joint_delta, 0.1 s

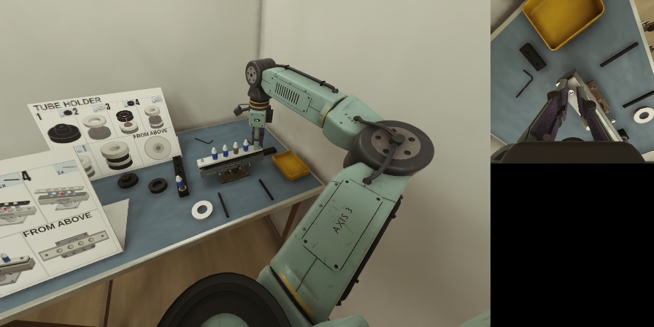R joints 70 112 -84 88 111 -96 137, 719 -210 119, 0 0 -100, -89 45 0, 15. Torso joints 619. Base. Head -16 43. Camera 236 -23 494, 70 -20 -68, -28 -96 0

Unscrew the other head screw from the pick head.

R500497503500497497476485
